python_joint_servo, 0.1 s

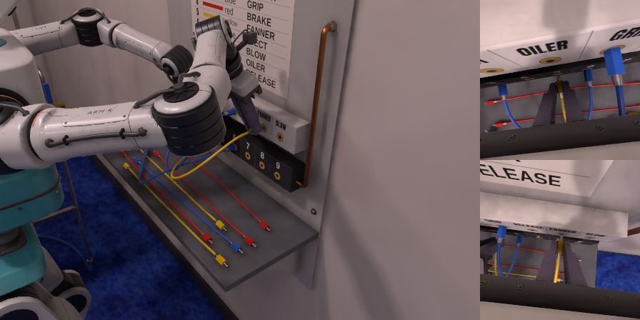R joints 107 50 -94 103 -97 82 -125, 556 -239 248, 42 0 -91, -1 -100 0, 14. L joints 97 0 -101 75 -101 76 -104, 558 -58 137, 36 -1 -93, -2 -100 0, 14. Torso joints 358. Camera 7 -901 687, 52 67 -53, 80 -61 1
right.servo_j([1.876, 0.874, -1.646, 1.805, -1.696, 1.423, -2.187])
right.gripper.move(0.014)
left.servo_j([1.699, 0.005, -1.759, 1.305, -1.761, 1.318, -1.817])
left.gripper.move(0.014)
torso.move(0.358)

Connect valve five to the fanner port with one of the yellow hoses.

right.servo_j([1.874, 0.871, -1.647, 1.798, -1.697, 1.420, -2.191])
right.gripper.move(0.000)
left.servo_j([1.698, 0.002, -1.759, 1.296, -1.761, 1.317, -1.823])
left.gripper.move(0.000)
